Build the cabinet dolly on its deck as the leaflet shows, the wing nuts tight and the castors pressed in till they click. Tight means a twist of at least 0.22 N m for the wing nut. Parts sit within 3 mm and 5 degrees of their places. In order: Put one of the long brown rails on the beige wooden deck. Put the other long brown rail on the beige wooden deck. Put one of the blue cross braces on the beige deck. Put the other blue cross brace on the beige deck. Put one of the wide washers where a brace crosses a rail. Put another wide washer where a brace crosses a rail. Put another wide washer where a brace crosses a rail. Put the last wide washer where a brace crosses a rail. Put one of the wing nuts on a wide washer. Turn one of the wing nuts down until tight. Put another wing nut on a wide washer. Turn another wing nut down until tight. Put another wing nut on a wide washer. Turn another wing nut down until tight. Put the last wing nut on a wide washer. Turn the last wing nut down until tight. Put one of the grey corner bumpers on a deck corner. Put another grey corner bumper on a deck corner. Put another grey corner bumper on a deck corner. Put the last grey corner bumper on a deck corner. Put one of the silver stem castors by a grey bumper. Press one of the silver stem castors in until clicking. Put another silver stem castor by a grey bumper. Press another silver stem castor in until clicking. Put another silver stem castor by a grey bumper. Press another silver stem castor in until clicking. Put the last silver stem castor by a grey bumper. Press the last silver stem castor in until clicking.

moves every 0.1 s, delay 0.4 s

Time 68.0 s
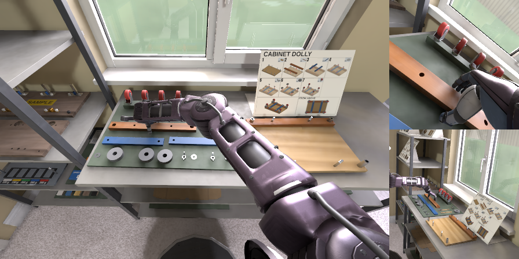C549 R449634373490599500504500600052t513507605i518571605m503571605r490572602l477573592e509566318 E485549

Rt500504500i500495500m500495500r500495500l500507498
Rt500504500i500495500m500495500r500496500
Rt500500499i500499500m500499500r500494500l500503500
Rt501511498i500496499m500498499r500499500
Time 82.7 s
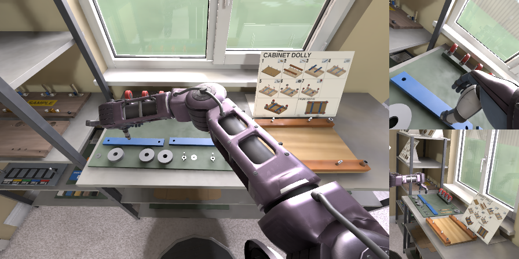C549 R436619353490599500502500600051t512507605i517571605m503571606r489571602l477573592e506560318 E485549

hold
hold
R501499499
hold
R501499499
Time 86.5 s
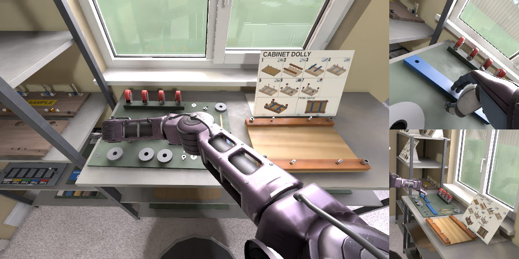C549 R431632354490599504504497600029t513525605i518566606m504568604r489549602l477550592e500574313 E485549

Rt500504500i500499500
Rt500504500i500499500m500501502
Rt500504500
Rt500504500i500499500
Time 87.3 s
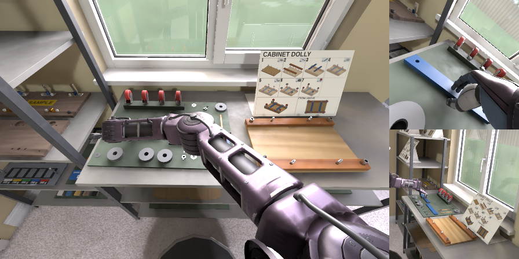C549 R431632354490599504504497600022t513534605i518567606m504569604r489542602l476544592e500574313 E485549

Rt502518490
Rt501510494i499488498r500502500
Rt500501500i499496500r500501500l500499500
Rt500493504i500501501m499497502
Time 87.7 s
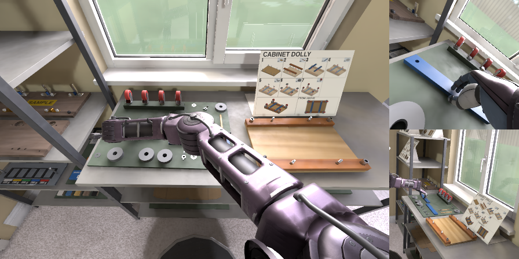C549 R431632354490599504504497600007t514547600i518563605m504568603r489560602l476563592e500574313 E485549

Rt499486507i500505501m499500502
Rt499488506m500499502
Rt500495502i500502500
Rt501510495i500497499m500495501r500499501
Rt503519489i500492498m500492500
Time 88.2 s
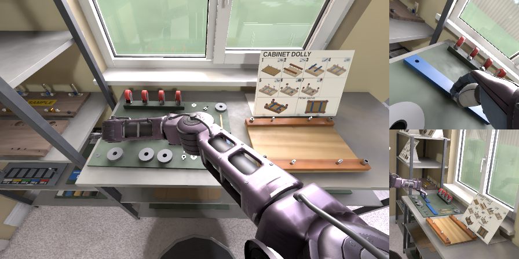C549 R431633354490599503504497600003t514547600i517558604m504568603r489561602l477563591e500574313 E485549

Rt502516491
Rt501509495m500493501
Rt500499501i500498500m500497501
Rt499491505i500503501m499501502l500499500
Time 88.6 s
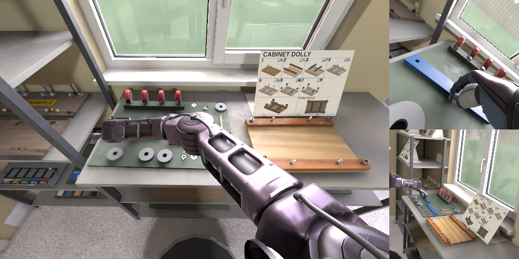C549 R431633354490599503504497600001t514549599i517557604m504567603r489561602l477563592e500574313 E485549

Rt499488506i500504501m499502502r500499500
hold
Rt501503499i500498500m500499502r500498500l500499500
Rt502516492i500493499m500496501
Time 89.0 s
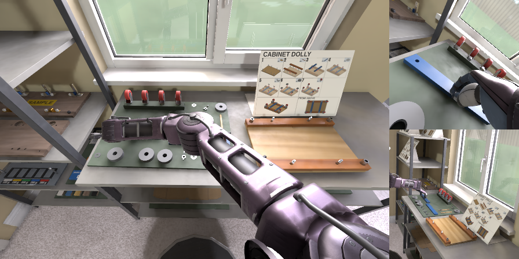C549 R431633354490599503504497600000t513549599i518557604m504564603r490561602l477562592e500574313 E485549

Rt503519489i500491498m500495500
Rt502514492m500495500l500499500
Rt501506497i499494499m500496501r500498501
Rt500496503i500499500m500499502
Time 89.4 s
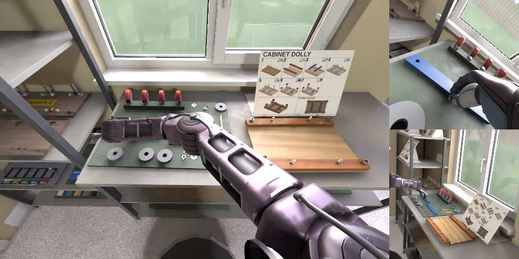C549 R431632354490599503504497600001t514547601i518558604m504564603r489561602l477561592e500574313 E485549

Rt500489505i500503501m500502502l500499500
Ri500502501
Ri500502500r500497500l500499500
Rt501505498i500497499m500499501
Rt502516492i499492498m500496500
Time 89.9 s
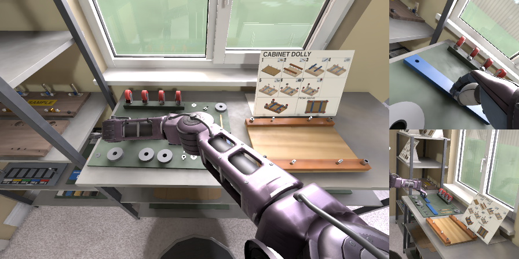C549 R431632354490599503504497600000t513550599i518557605m504562603r490560602l477561592e500574313 E485549

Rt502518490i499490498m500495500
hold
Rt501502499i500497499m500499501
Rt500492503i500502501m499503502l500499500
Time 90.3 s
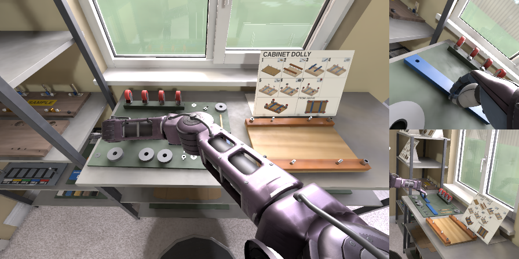C549 R431632354490599503504497600001t514545602i518556604m504562603r490560602l477560592e500574313 E485549

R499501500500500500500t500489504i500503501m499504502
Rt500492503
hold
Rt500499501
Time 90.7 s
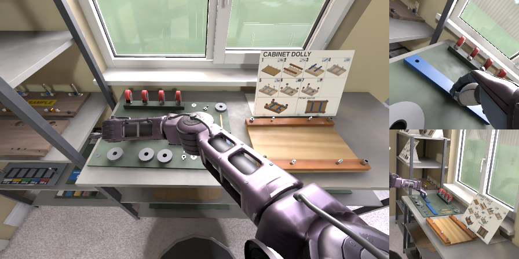C549 R431632354490599503503497600000t513550599i517556604m504559603r490560602l477560592e500574313 E485549

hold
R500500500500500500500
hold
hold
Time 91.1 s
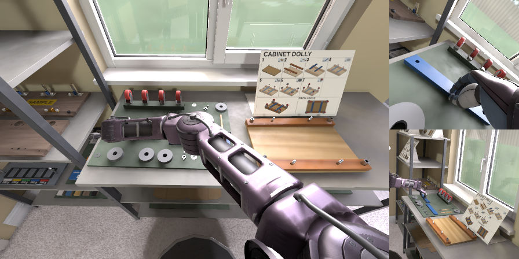C549 R431632354490599504503497600005t513541603i517558605m503560604r490557602l477559592e500574313 E485549

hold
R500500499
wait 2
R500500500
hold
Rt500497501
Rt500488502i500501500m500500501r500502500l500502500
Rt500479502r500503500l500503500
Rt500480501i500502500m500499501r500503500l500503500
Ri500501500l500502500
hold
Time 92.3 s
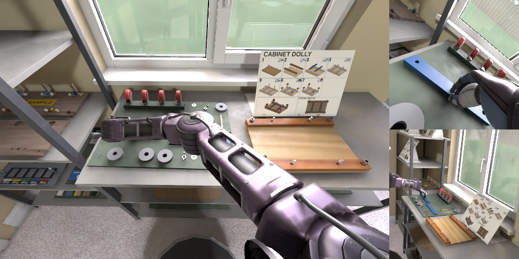C549 R432632354490599504503497600009t513538604i517559605m503561605r490558602l477559592e500574313 E485549

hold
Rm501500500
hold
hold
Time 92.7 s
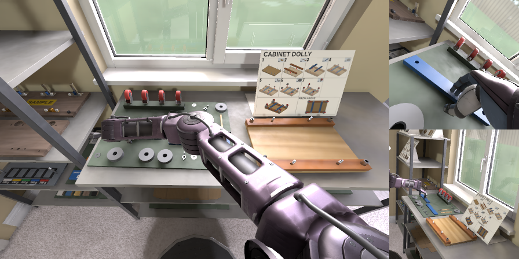C549 R432632354490599504503496600029t512519605i517560605m503560605r490560602l477562592e500574313 E485549

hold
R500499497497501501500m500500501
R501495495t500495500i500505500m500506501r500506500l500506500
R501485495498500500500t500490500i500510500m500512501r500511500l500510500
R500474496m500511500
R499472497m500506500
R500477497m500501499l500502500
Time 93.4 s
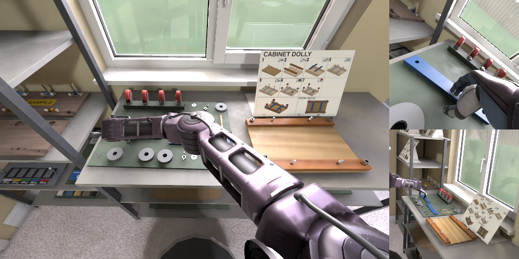C549 R432631353490599501504499600031t512518605i517561605m504561606r490561602l477563592e501574313 E485549

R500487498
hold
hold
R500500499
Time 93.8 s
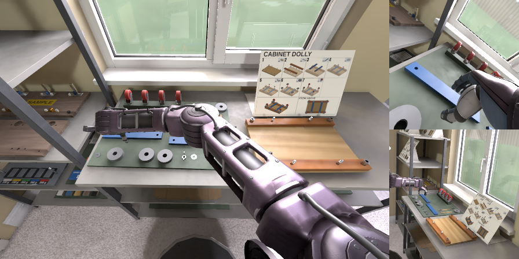C549 R432622352490599501504500600049t512509605i517570605m504571606r490571602l476572592e502569315 E485549

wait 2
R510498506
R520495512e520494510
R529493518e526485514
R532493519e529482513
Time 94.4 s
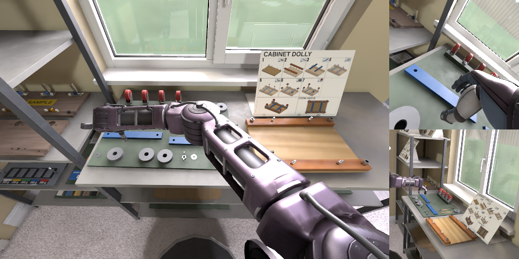C549 R432620352490600501504500600049t512508605i517570605m504571605r490571602l476573592e502568315 E485549

R527494516e524483510
R518496511e515488506
R508498505e506494503
R503499501
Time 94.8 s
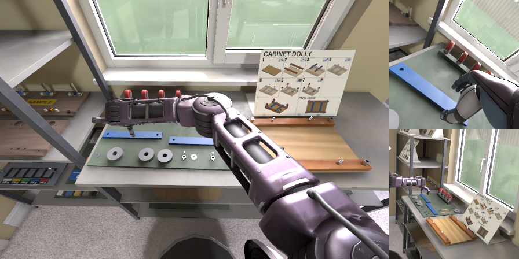C549 R442618358490599501504500600049t512508605i517570605m504571605r490571602l476573592e512564320 E485549

hold
hold
hold
hold
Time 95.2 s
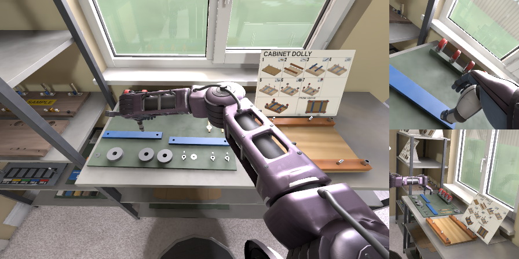C549 R447617362490599501504500600049t512508605i517570605m504571605r490571602l476573592e516560322 E485549

hold
R499500499
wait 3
B501504500
B504516501
B509530502
B511539503
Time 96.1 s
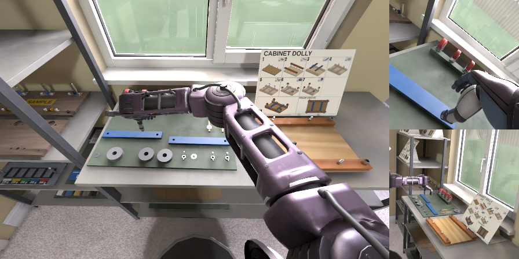C549 R447617362490600501504500600049t512508605i517570605m504571605r490571602l476573592e516560322 E485549

B510537503
B507525502
hold
hold
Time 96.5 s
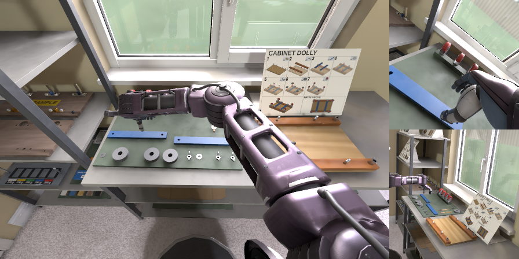C549 R446617361490600501504500600049t512508605i517570605m504571605r490571602l476573592e515560321 E485549

hold
R499499499
hold
hold
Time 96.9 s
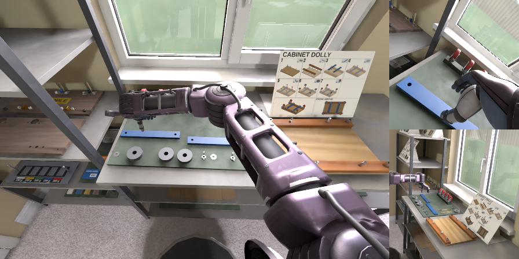C549 R448617362490600501504500600049t512508605i517570605m504571605r490571602l476573592e517560322 E485549

hold
hold
hold
hold
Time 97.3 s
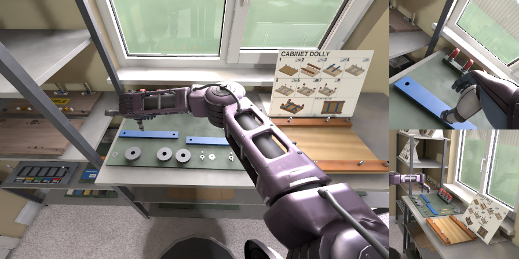C549 R447617362490600501504500600049t512508605i517570605m504571605r490571602l476573592e516560322 E485549

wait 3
R500509499
R500520499
R499528499
R499529499
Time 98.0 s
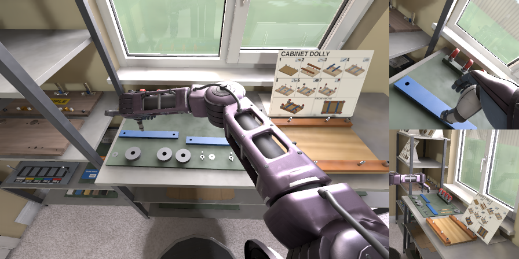C549 R447617362490599501504500600049t512508605i517570605m504571605r490571602l476573592e516560322 E485549

R500524499500500501500
R500519499
R500514499
R499511499
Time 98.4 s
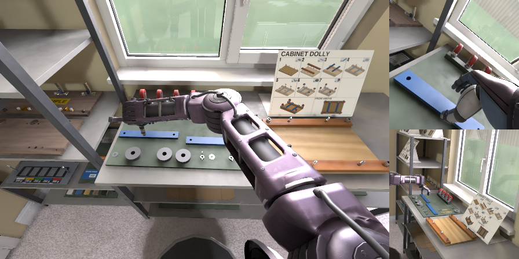C549 R447627362490600500504500600049t512508605i517570605m504571605r490571602l476573592e515566320 E485549

R500506499
R500502499
hold
Rt500504500i500495500m499495501r500495500l500495500
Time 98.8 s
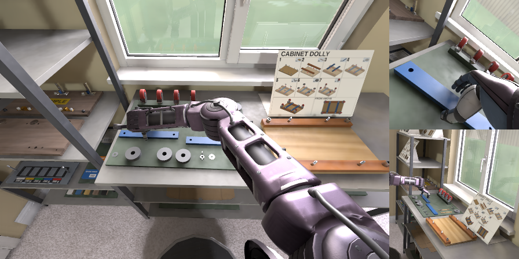C549 R447634362489599500504500600049t512508605i517570605m504571605r490571602l476573592e514570319 E485549

hold
Rt500504500i500495500m499495500r500495500l500495500
Rt500504500i500495500m500495500r500495500l500495500
Rt500504500i500495500m500494500r500495500l500495500
Rt500504500i500495500r500495500l500495500
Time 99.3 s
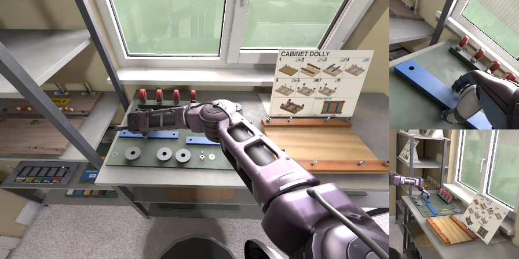C549 R447634362489599501504500600046t512510605i517568605m504570605r490569602l477570592e514571319 E485549

Rt500505500i500495500m500495500r500495500l500495500
Rt500500499i501500500m500495500r500495500l500495500
Rm500495500r499500500l500495500
Ri500501500m500495500r500501500l500495500
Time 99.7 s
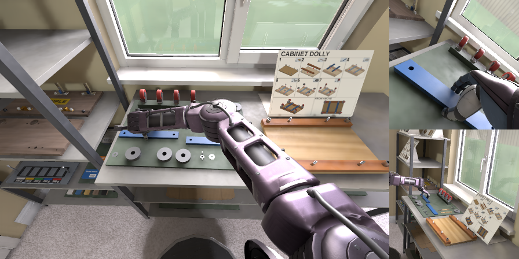C549 R447634362489599501504500600036t513514605i517562605m503565605r490563602l476564592e514571319 E485549

Rt500501500m500495500l501495500
Rt500506500i499497500m500499500r500499500l501500500
Rt501516498i500491498m500497499r500498500
Rt502525494i500487497m500494498r500497499l500502500
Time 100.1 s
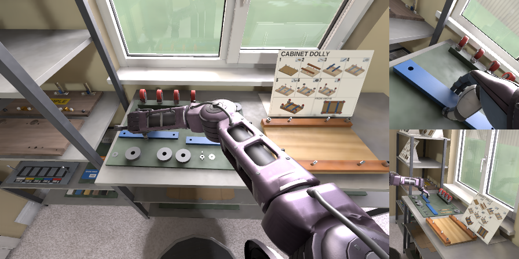C549 R447634362489599501504500600035t512514604i518561606m503561605r489561602l476558592e514571319 E485549

Rt502526493i500487497m500493498r500496499
Rt502526492i499485496m500490497l500498500
hold
hold
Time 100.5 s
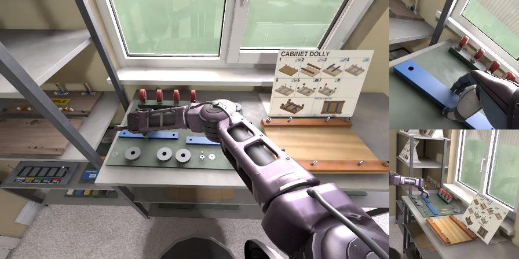C549 R447634362489599501504500600031t513516604i518560605m503560605r489560602l477557592e514571319 E485549

R501487499e503489503
R505476499500498500500
R519473498500492500500
R536479495500486500500
R553485494500481500500e567484510
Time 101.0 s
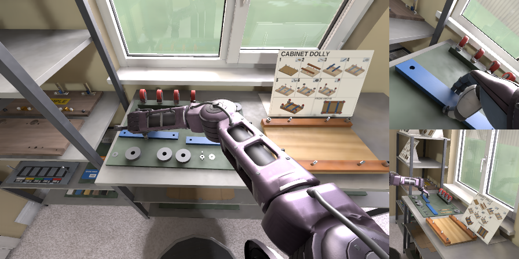C549 R447634362489599500504500600030t513517604i517560605m503560605r489560602l477555592e514569320 E485549

R563489494500477500500e577484503
R567491493499474500500e581485494
R568492492499474499500e577484486
R567492492500474499500t500525492e571484479
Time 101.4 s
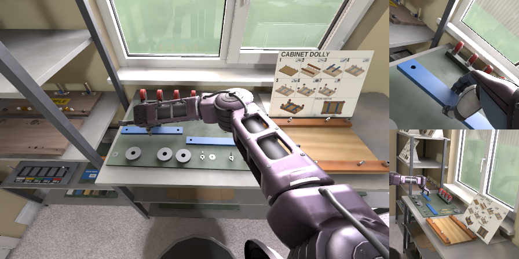C549 R457625360489599499490499600030t514517604i517560605m503560605r489559602l477555592e533562324 E485549

R566491492500474500500
R566491493499474500500
R565492493499475500500
R564492494500476500500
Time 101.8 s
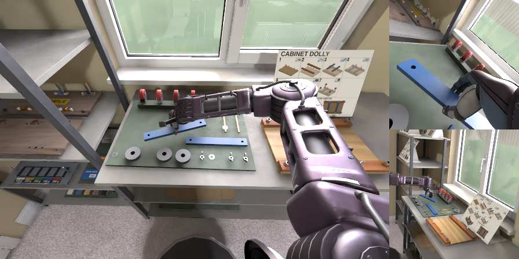C549 R484621358491599496456500590030t514517604i517560605m503560605r489559602l477555592e564555319 E485549

R562492494500477500500
R563491493500476500500t499525492
R564491492500474500500
R567491492500473500500
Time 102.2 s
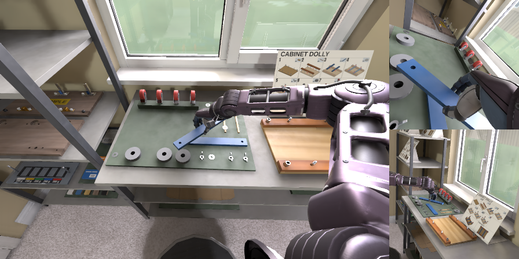C549 R511618355493599492427500569030t513517604i517560605m503560605r489559602l477555592e586551306 E485549

R567491493499474500500
R562492494499476500500
R555493494500478500500
R542494495500483500500e500498501
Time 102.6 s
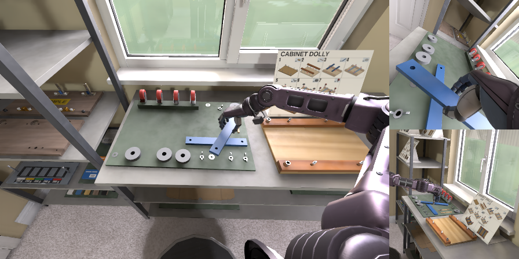C549 R538615352496600491408500540030t512517604i517560605m503559605r489560602l477555592e597555294 E485549

R530495496500488499500e499497503
R516497498500493499500
hold
R501499499
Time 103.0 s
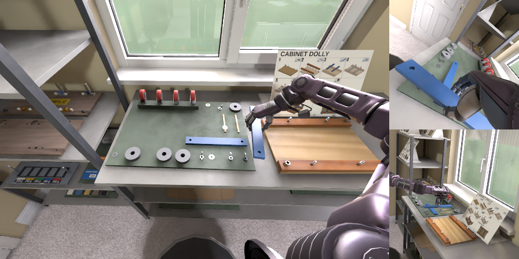C549 R562612349498599490400499509030t512516604i517559605m503559605r489560602l477555592e599555291 E485549

hold
hold
B499497500
B497489500
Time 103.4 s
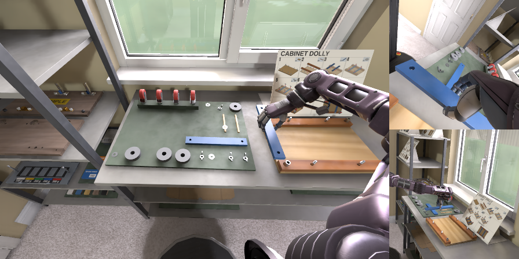C549 R568611349500599490400500500030t512516604i517559605m503559605r489560602l477555592e598554292 E485549

B494479500
B491469500
B489461500
B487454500
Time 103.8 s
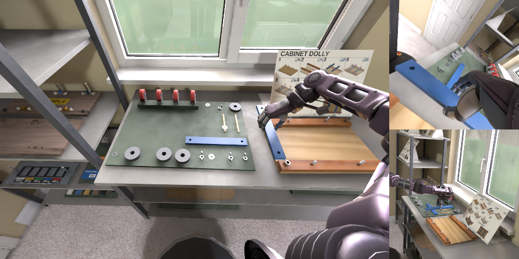C549 R569611349500599490400500500030t512516604i517559605m503559605r489560602l477555592e599554292 E485549

B486448500
B484443500
B483441500
B483440499
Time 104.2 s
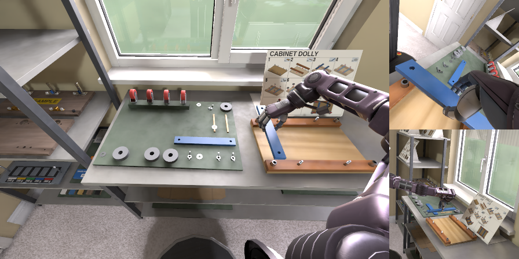C549 R569611349500599490400500500030t512516604i517559605m503559605r489560602l477555592e599554292 E485549

Rm501491497l499500500 B484441499
B485444500
R498499500 B485449500
B487454500
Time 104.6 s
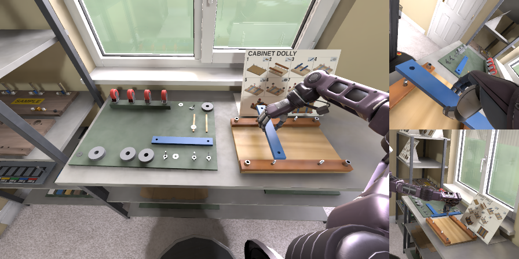C549 R569611349500599490400500500030t512516604i517559605m503559605r489560602l477555592e598554292 E485549

B489462500
B492472500
B495481500
B498491500
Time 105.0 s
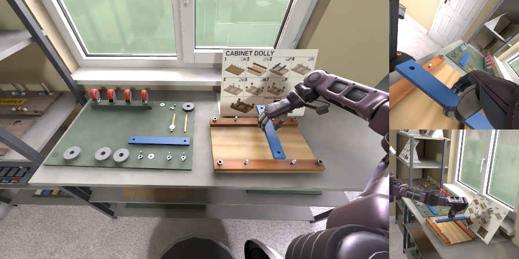C549 R568611349500599490400500500030t512516604i517559605m503559605r489560602l476555592e598554292 E485549

hold
hold
hold
hold
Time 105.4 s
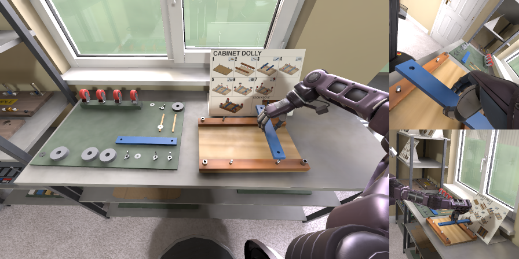C549 R568611349500599490400500500030t512516604i517559605m503559605r489560602l476555592e597554292 E485549

hold
hold
hold
hold
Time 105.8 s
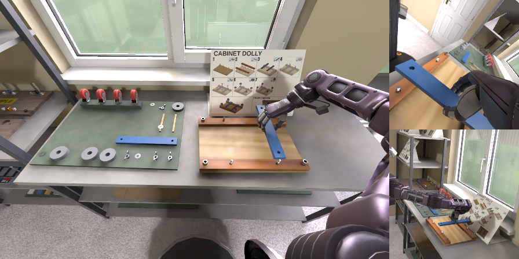C549 R568611349500599490400500500030t512516604i517559605m503559605r489560602l476555592e598554292 E485549

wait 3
R507507499500499500500
R514516498499498499500
R513520498499498499500
R506518499
R502511499500499500500
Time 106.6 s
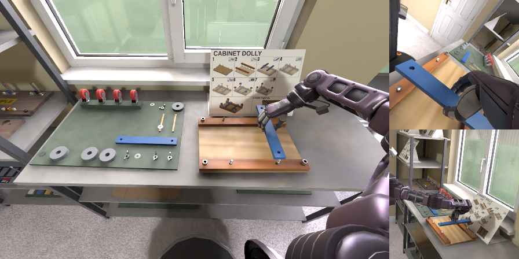C549 R570612349500599490400500500030t512516604i517559605m503559605r489560602l476555592e598555292 E485549

R500503499
hold
hold
hold
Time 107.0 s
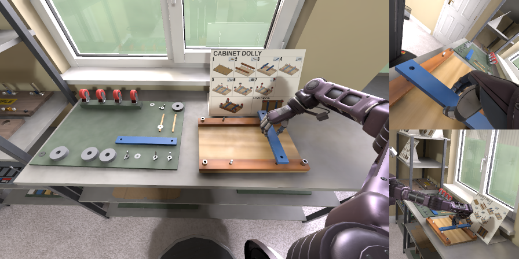C549 R573620348500599489400500498030t512516604i517559605m503559605r489560602l476555592e597557294 E485549

hold
hold
hold
R499498500
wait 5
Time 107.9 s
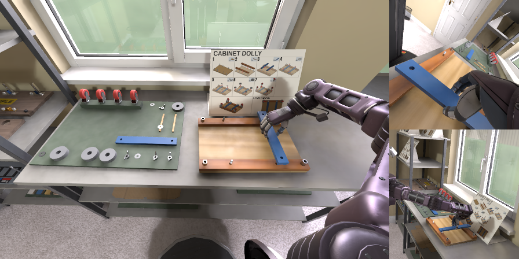C549 R573619349500599489400500497030t512516604i517559605m503559605r489560602l476555592e597557294 E485549

hold
R499500499
R499503499500500499500
R499504499
R499505499
R499505499
R499505499
R500505499
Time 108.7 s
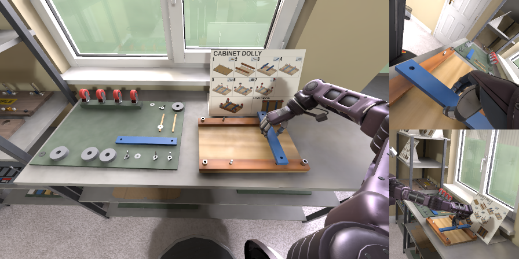C549 R573620348501599489400501497030t512516604i517559605m503559605r489560602l476555592e597557294 E485549

R500504499
R499504499
R499505499
R499505499
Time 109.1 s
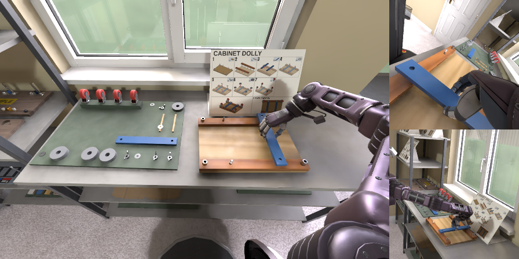C549 R573623348501599489400501497030t512516604i517559605m503559605r489560602l476555592e596558295 E485549

R499505500
R499504500
R500505499
R500504499
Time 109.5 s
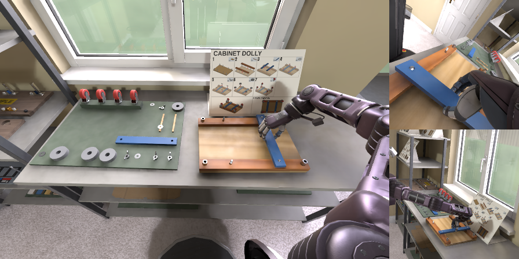C549 R573625348501599488400501497030t512516604i517559605m503559605r489560602l476555592e596559295 E485549

hold
R499499499
hold
hold
